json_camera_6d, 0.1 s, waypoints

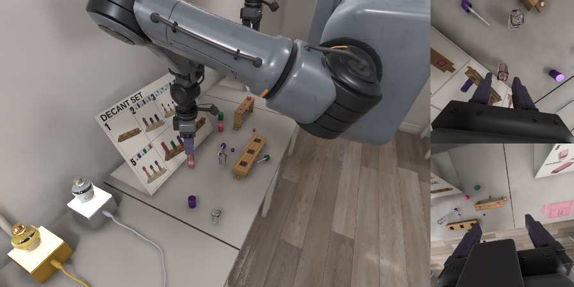R 144 -427 989, 0 77 64, 46 -56 68, 94. L -89 9 828, -1 77 63, 6 63 -77, 42. Camera 1440, 0 -77 -64
{"right": {"position": [0.144, -0.427, 0.989], "rotation": [-0.886, -0.300, 0.354, 0.464, -0.564, 0.683], "gripper": 0.094}, "left": {"position": [-0.089, 0.009, 0.828], "rotation": [0.998, -0.031, 0.053, 0.061, 0.634, -0.771], "gripper": 0.042}}

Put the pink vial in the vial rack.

{"right": {"position": [0.144, -0.427, 0.989], "rotation": [-0.886, -0.300, 0.354, 0.464, -0.564, 0.683], "gripper": 0.094}, "left": {"position": [-0.089, 0.023, 0.841], "rotation": [0.995, -0.060, 0.079, 0.099, 0.635, -0.766], "gripper": 0.042}}
